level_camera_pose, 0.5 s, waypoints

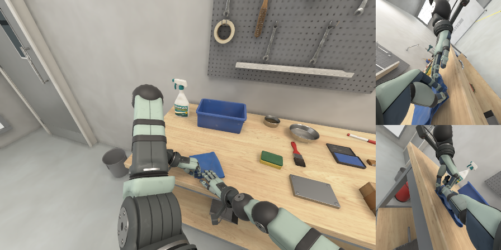R 97 586 307, -12 97 19, -33 -22 92, 25, tips 46 87 63, 23 121 81, 4 129 86, -15 122 82. L 40 570 381, 40 92 -2, -91 40 5, 0, tips 13 -34 104, 14 -46 105, 6 -38 53, -8 -36 47. Camera 585, 0 60 80, 100 0 0
R524647327488597519467478592025t500500500i500500500m500500500r500500500 L510642345540592498409540505000t500500500i500500500m500500500r500500500

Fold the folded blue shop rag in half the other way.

R524652328488597519467478592024t501500499 L510643345540592498409540505000t501492497i502510496r500501501
